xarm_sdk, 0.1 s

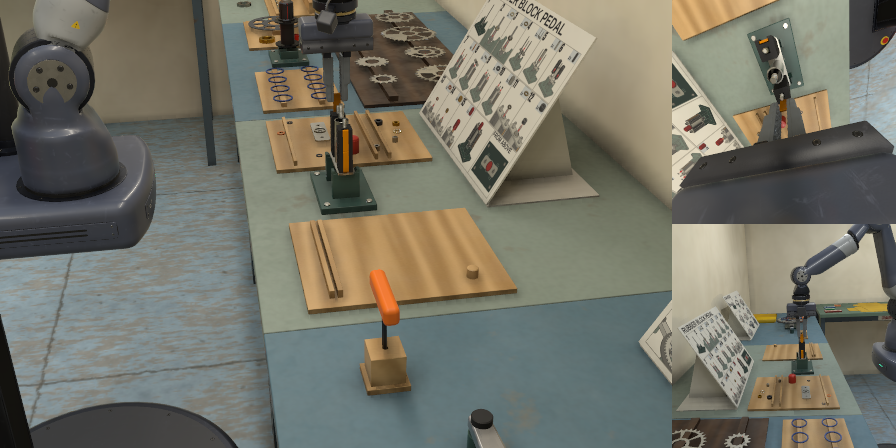R 481 56 1011, 0 0 -100, -100 0 0, 11. Base. Camera 295 -1205 1456, 13 87 -47, 99 -15 -2
arm.set_servo_cartesian([480.9, 56.1, 1011.2, -179.9, 0.2, -90.1])
arm.set_gripper_position(88)
base.move(0.0, 0.0, 0.0)

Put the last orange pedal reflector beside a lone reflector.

arm.set_servo_cartesian([481.5, 56.7, 1008.6, -180.0, 0.2, -90.1])
arm.set_gripper_position(73)
base.move(0.1, 0.0, 0.0)
